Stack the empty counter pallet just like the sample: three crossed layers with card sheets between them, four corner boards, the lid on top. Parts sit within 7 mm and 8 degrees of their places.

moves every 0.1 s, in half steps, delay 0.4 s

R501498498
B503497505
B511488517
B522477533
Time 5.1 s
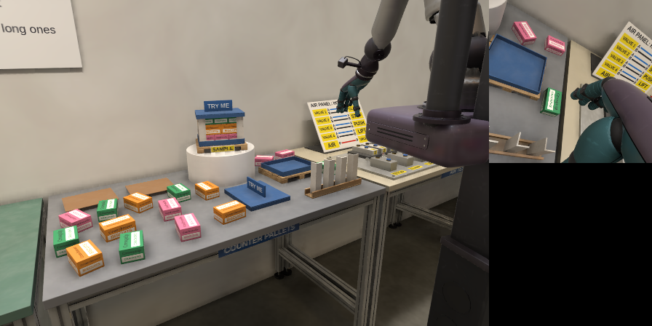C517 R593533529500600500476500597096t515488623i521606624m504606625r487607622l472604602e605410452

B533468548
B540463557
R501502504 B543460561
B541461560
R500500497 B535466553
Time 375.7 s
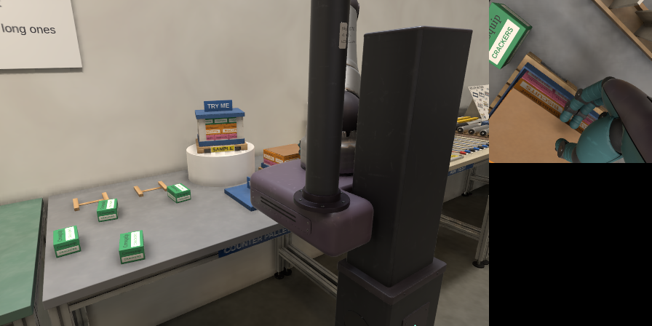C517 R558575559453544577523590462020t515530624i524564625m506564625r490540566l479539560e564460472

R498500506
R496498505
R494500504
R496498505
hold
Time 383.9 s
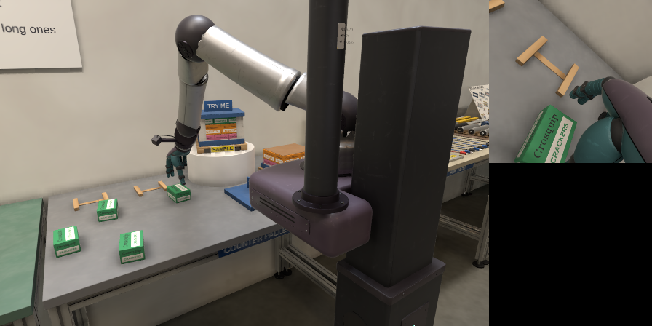C517 R435588518500600499443501582096t515488623i524606624m507606625r490540566l479539560e475477435

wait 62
R504504500
R504512500
R504520500
R504526500
R504530500502500501500
R506532500
R506532500
R504530500
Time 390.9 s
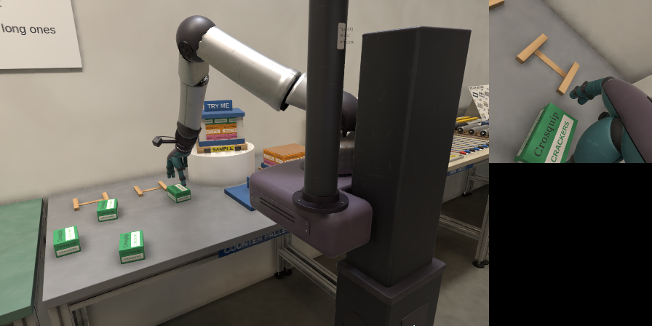C517 R435590518501600499443501582096t515488623i524606624m507606625r490540566l479539560e475478437

R504524500
R503518499e499510513
hold
R503504499
hold
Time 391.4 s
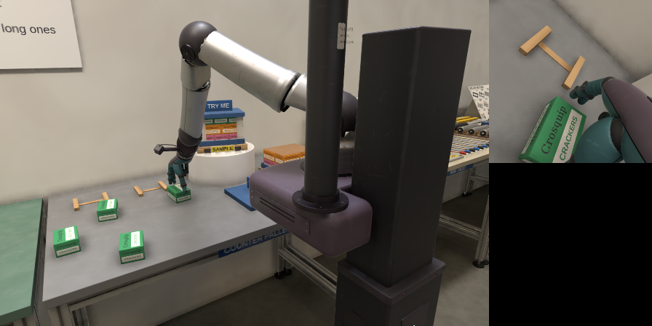C517 R436597518500600500443500582096t515488623i524606624m507606625r490540566l479539560e476480441

hold
hold
hold
hold
Rt500502501i500499501m500498501
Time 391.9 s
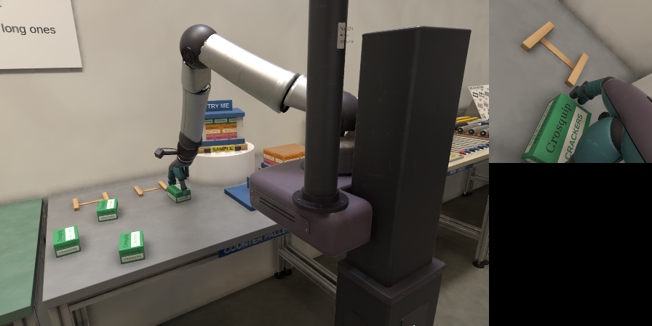C517 R436599518500600500443500582096t515488623i524606624m507606625r490540566l479539560e476481442

Rt500510501i500491501m500494500
Rt500509501
Rt500507500i500494500m500495500
Rt500505500i500495500m500494500
Rt500501500i500499500
Rm500495500
Rt500506501i500497501m500499501
Rt500512501i500494501m500498500r500500498l500501499
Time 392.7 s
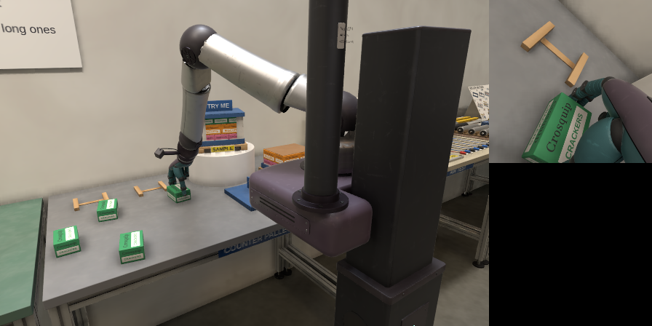C517 R436599518500600500443500582087t515497624i523597625m507599625r490540566l479539560e476481442

Rt500516501i500493501m500496500r500500497l501500497
Rt500515501i500492501m500494500r500500497l501501497
Rr500500497
Rr500500497l501500498
Rr500500497l500500498
hold
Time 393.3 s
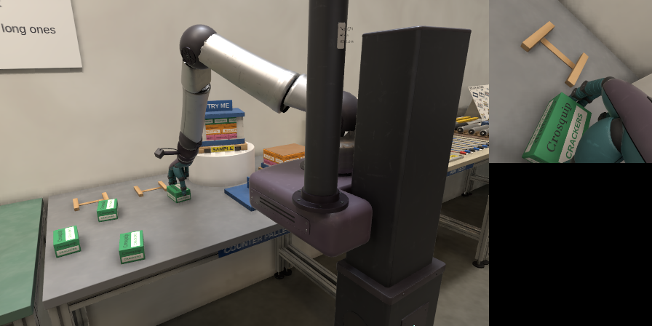C517 R436599518500600500443500582082t515499624i524596625m507597625r490540564l479539558e476481442

Rt501513501r500501497l500500498
hold
Ri499492501r500501497l500501498
R504492500
R505484498
R503470497r500501499l500501499
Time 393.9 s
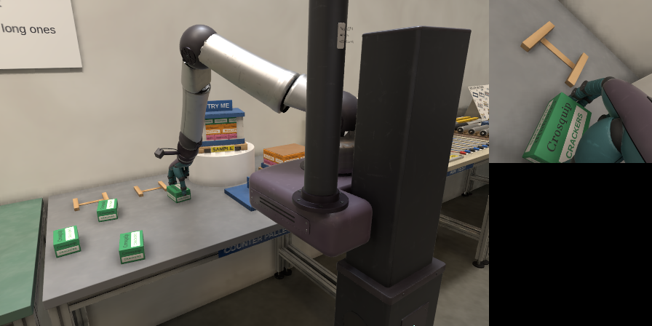C517 R436599518500600500443500582082t515499624i524596625m507597625r490541558l479540553e476481442

R503456497
R503436499
R508418497r499502499
R524404488
R546402477
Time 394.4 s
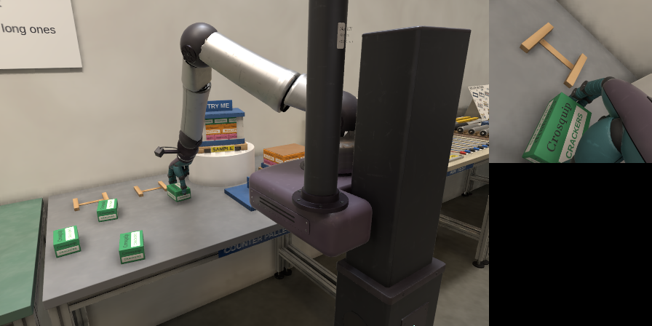C517 R436596518500600500443500582082t515499624i524596625m507596625r490542557l478541552e477478441

R574412465
R592426457e576404481
R606444454500502500500
R611456454
R619464459
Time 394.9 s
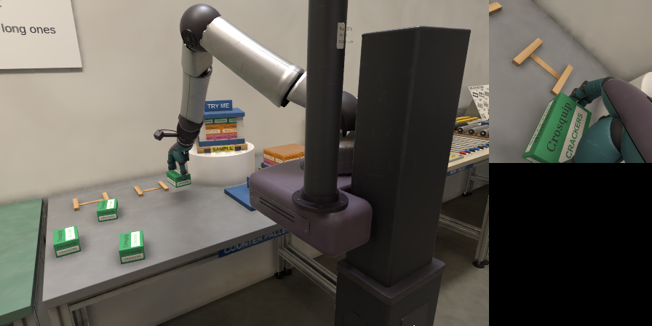C517 R441578515500600500443500582082t515499624i524596625m507596625r490543556l478542551e482466432

R625468468
R627470484500502500500
R626472498
R625474515500504500500e549474500
R626474529
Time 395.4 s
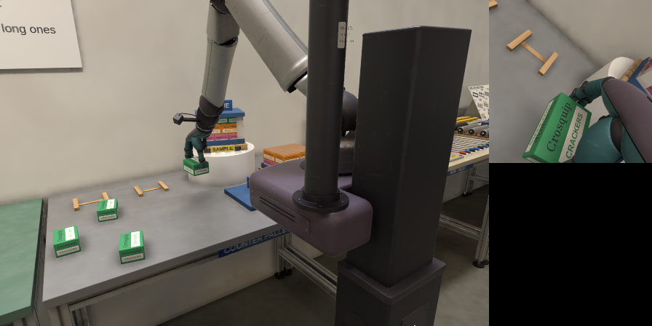C517 R460568507500600500444500583082t515499624i524596625m507596625r490543556l478542551e500449431

R622478540
R618478549498502499500
R615478556
R614476560500504500500e518502537
R614476565501504498500
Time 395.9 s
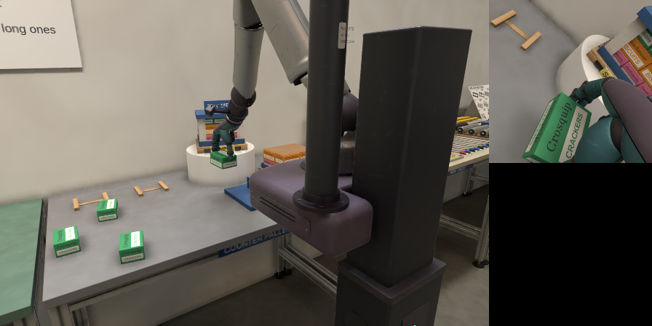C517 R485563508500600501446499584082t515499624i524596625m507596625r490543556l478542551e510443431

R613480567
R609482573500504500500
R604484580
R596488590
R589494596500502500500
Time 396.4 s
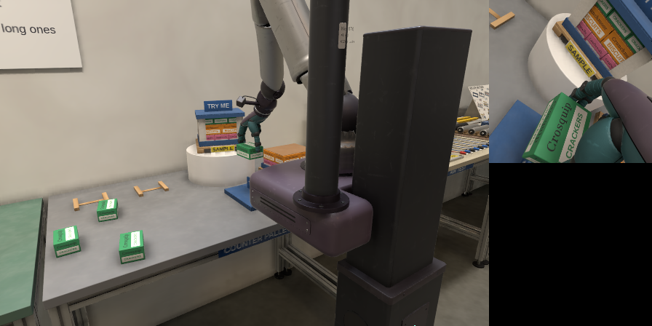C517 R508559520500600500447500585082t515499624i524596625m507596625r490543556l478542551e514444439

R577502604501502498500
R562506609
R549512610502502501500
R538516605502502501500t502513501m499494500
R531520594
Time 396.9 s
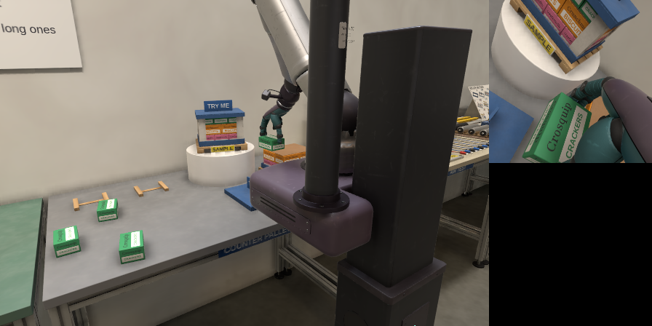C517 R528556537500600500449500586082t515499624i524596625m507596625r490543556l478542551e516451455

R527524579
R519532555
R511536532502502501500
R504532512
R503522503t499514501
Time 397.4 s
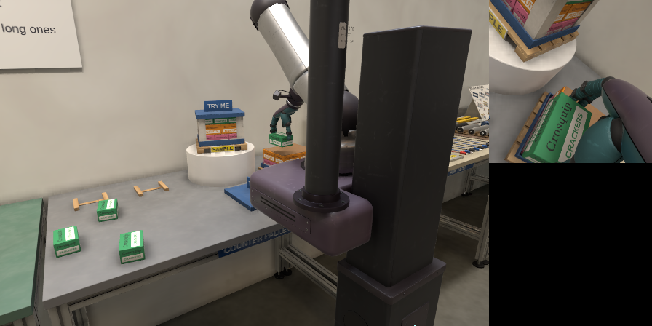C517 R537560558500600500450500586082t516499624i523596625m506596625r490543556l478542551e519463471

hold
R501504498
hold
hold
hold
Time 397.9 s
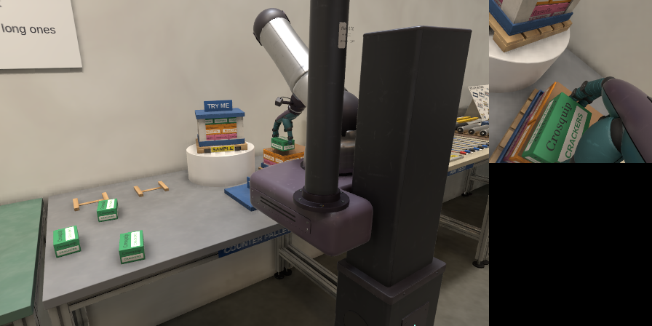C517 R539566564500600501450500587082t516500624i523596625m506596625r490543556l478542551e520468476

hold
R499498497
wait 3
R499502497500498500500
R499506497
R498512499
R500512500500498500500
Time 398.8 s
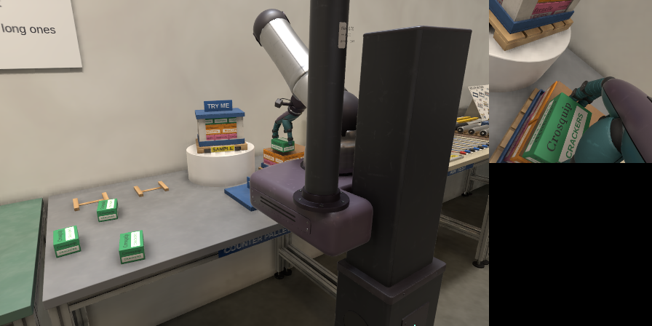C517 R539566564500600501450499587082t515500624i523596625m506596625r490543556l478542551e520468475

R501512498
R501510498
R501508498
hold
hold
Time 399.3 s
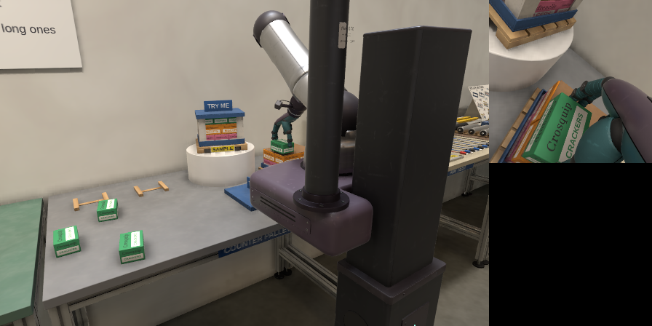C517 R538568564500600501449500586082t515500624i523596625m506596625r490543556l478542551e520469476

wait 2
Rt500507500i500496500m500497500
Rt499500500i500499500m500499500
Rt500498500i500502500m500502500
Rt500496500i500505500m500505500
Rt501491499i500506500m500510500r500499502l500500502
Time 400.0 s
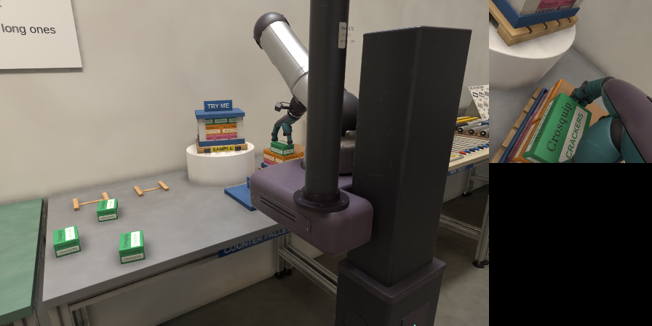C517 R538570564500600501449500586082t515500624i523596625m506596625r490543556l478542551e520470477

Rt500491499r501496504l500499504
Rt500494499i500504499r500499505l500499503
Ri500503499m500501500r500499503l501498505
Rr500501504
hold
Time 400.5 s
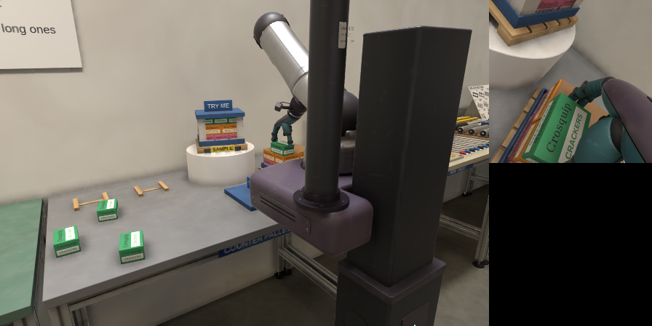C517 R538570564500600501449500586096t515491624i523602625m506604625r490543557l478541552e520470477

Rr500500503l500500502
hold
Rr500500502
Rr500499501
Rr500499501l501500500
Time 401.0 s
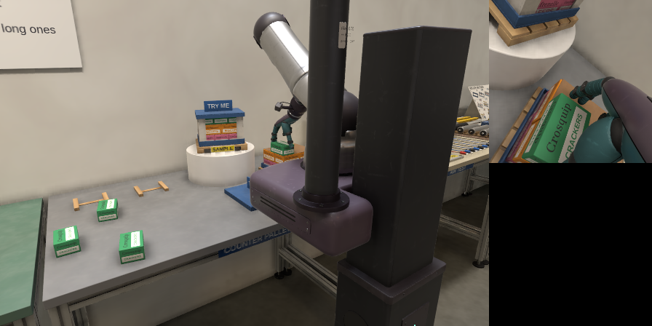C517 R538570564500600501449500586096t515487623i524606624m506607625r490541564l478539558e520470477

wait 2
Re513496501
Re524488499
Re535482499
R501494498
R501488498
R501480498
R501470498
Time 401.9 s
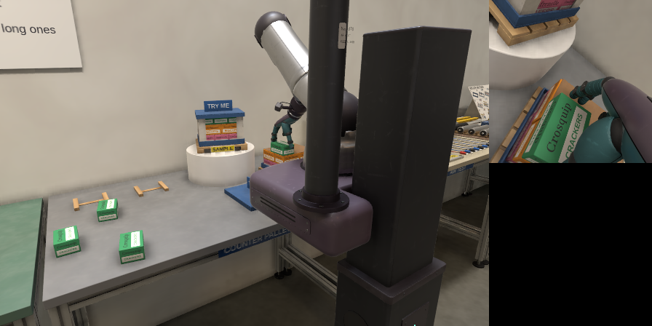C517 R538570564500600501449500586096t515487623i524606624m506607625r490540566l479539559e523468477

R500456494
R498444488
R490442466
R480448436
R472458407
